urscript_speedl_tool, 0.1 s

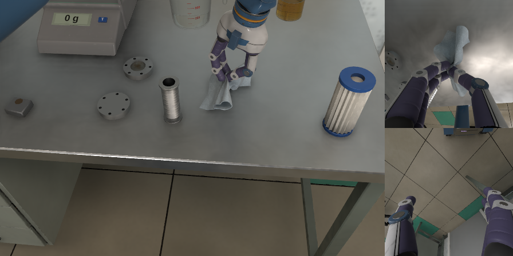R 438 473 106, 0 100 0, -63 0 78, 126, tips 0 -75 146, 12 74 147, -12 74 147. L 53 498 560, -20 97 12, 82 24 -52, 0, tips 0 8 146, 12 -5 148, -12 -5 148. Camera 565, -3 77 64, 100 4 0

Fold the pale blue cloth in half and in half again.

speedl(in_tool([0.000, 0.000, 0.000, 0.00, 0.00, 0.00]), a=5) # right
rq_move(0) # right
set_thumb([0.000, 0.000, 0.000]) # right
set_index([0.000, 0.000, 0.000]) # right
set_middle([0.000, 0.000, 0.000]) # right
speedl(in_tool([0.012, 0.031, -0.009, 0.34, 0.03, -0.02]), a=5) # left
rq_move(255) # left
set_thumb([0.000, 0.000, 0.000]) # left
set_index([0.000, 0.000, 0.000]) # left
set_middle([0.000, 0.000, 0.000]) # left
